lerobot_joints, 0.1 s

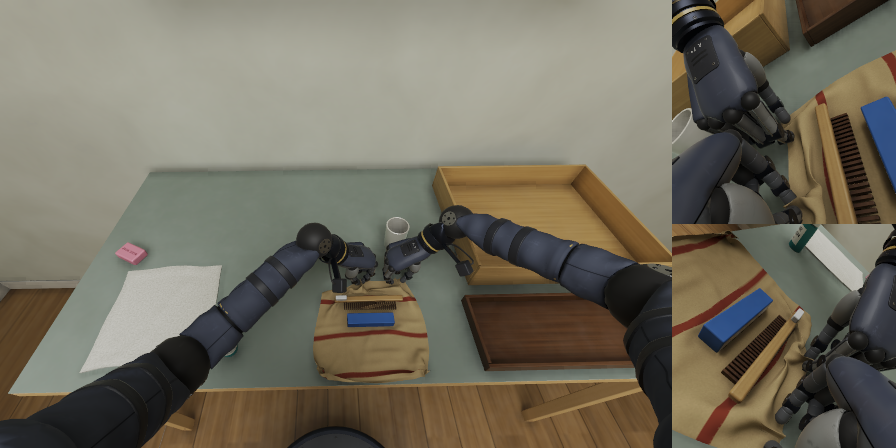R joints 58 39 -85 72 111 -57 -82, 514 -159 14, 0 1 -100, -15 99 1, 7, tips 15 30 123, 16 61 124, 7 43 72, -10 40 64, -22 39 58. L joints 31 6 -45 78 -135 64 148, 509 -63 20, 1 -2 -100, -33 95 -2, 0, tips 16 -39 123, 18 -54 124, 7 -45 63, -10 -43 56, -22 -42 51. Torso joints 805. Base. Head 0 49. Camera 128 0 674, 66 0 -75, 0 -100 0
{"right_j1.pos": 58.4, "right_j2.pos": 38.7, "right_j3.pos": -84.7, "right_j4.pos": 72.1, "right_j5.pos": 111.0, "right_j6.pos": -56.6, "right_j7.pos": -81.8, "right_grip.pos": 7, "right_thumb_x.pos": 15.4, "right_thumb_y.pos": 30.3, "right_thumb_z.pos": 123.0, "right_index_x.pos": 16.0, "right_index_y.pos": 61.5, "right_index_z.pos": 123.5, "right_middle_x.pos": 6.5, "right_middle_y.pos": 43.4, "right_middle_z.pos": 72.2, "right_ring_x.pos": -9.7, "right_ring_y.pos": 40.5, "right_ring_z.pos": 64.1, "right_little_x.pos": -21.5, "right_little_y.pos": 39.1, "right_little_z.pos": 57.7, "left_j1.pos": 31.5, "left_j2.pos": 6.1, "left_j3.pos": -45.2, "left_j4.pos": 78.3, "left_j5.pos": -134.9, "left_j6.pos": 64.1, "left_j7.pos": 148.2, "left_grip.pos": 0, "left_thumb_x.pos": 16.4, "left_thumb_y.pos": -39.4, "left_thumb_z.pos": 122.9, "left_index_x.pos": 17.8, "left_index_y.pos": -53.8, "left_index_z.pos": 124.0, "left_middle_x.pos": 6.9, "left_middle_y.pos": -45.2, "left_middle_z.pos": 62.9, "left_ring_x.pos": -9.9, "left_ring_y.pos": -42.9, "left_ring_z.pos": 55.8, "left_little_x.pos": -21.7, "left_little_y.pos": -42.0, "left_little_z.pos": 51.1, "t1.pos": 805.2, "forward.pos": 0.0, "left.pos": 0.0, "turn_left.pos": 0.0, "pan.pos": 0.0, "tilt.pos": 48.7}

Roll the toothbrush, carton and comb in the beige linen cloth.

{"right_j1.pos": 58.0, "right_j2.pos": 38.6, "right_j3.pos": -84.6, "right_j4.pos": 71.7, "right_j5.pos": 111.3, "right_j6.pos": -56.6, "right_j7.pos": -82.4, "right_grip.pos": 0, "right_thumb_x.pos": 16.6, "right_thumb_y.pos": 40.0, "right_thumb_z.pos": 120.6, "right_index_x.pos": 17.1, "right_index_y.pos": 53.4, "right_index_z.pos": 121.3, "right_middle_x.pos": 6.5, "right_middle_y.pos": 43.3, "right_middle_z.pos": 69.3, "right_ring_x.pos": -9.7, "right_ring_y.pos": 40.5, "right_ring_z.pos": 61.2, "right_little_x.pos": -20.9, "right_little_y.pos": 39.1, "right_little_z.pos": 56.5, "left_j1.pos": 31.5, "left_j2.pos": 6.2, "left_j3.pos": -45.2, "left_j4.pos": 78.4, "left_j5.pos": -134.9, "left_j6.pos": 64.2, "left_j7.pos": 148.2, "left_grip.pos": 0, "left_thumb_x.pos": 17.3, "left_thumb_y.pos": -54.4, "left_thumb_z.pos": 116.9, "left_index_x.pos": 19.4, "left_index_y.pos": -39.3, "left_index_z.pos": 117.6, "left_middle_x.pos": 6.9, "left_middle_y.pos": -45.2, "left_middle_z.pos": 62.8, "left_ring_x.pos": -10.1, "left_ring_y.pos": -42.2, "left_ring_z.pos": 56.2, "left_little_x.pos": -21.4, "left_little_y.pos": -41.9, "left_little_z.pos": 51.2, "t1.pos": 805.1, "forward.pos": 0.0, "left.pos": 0.0, "turn_left.pos": 0.0, "pan.pos": 0.0, "tilt.pos": 48.7}
